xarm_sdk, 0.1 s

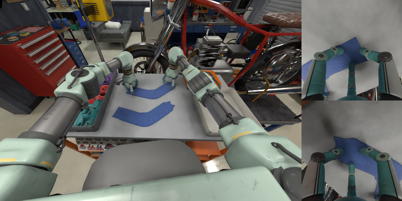R 689 -228 899, 4 0 -100, -53 85 -2, 47, tips 0 -32 147, 27 16 147, -27 16 147. L 664 68 899, 3 -1 -100, 38 93 0, 47, tips 0 31 147, 27 -16 147, -27 -16 147. Base. Head -7 50. Camera 105 -10 1421, 64 -7 -77, -11 -99 0
right.set_servo_cartesian([688.6, -227.8, 899.4, -178.9, 1.8, -148.3])
right.set_gripper_position(281)
right.move_thumb(0.0, -32.0, 146.6)
right.move_index(27.2, 15.5, 146.7)
right.move_middle(-27.1, 15.6, 146.7)
left.set_servo_cartesian([664.2, 68.3, 899.3, 180.0, 1.9, 157.8])
left.set_gripper_position(279)
left.move_thumb(0.0, 31.2, 146.5)
left.move_index(27.0, -15.7, 146.9)
left.move_middle(-27.3, -15.8, 146.7)
base.move(0.0, 0.0, 0.0)
head.move(-6.6, 49.7)

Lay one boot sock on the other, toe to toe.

right.set_servo_cartesian([688.6, -227.9, 898.2, -178.9, 1.8, -148.3])
right.set_gripper_position(284)
right.move_thumb(0.0, -32.1, 146.6)
right.move_index(27.5, 15.8, 146.8)
right.move_middle(-27.4, 15.8, 146.8)
left.set_servo_cartesian([664.5, 68.8, 898.5, 180.0, 2.0, 157.8])
left.set_gripper_position(282)
left.move_thumb(0.0, 31.4, 146.6)
left.move_index(27.5, -15.7, 147.0)
left.move_middle(-27.6, -16.0, 146.8)
base.move(0.2, 0.0, 0.0)
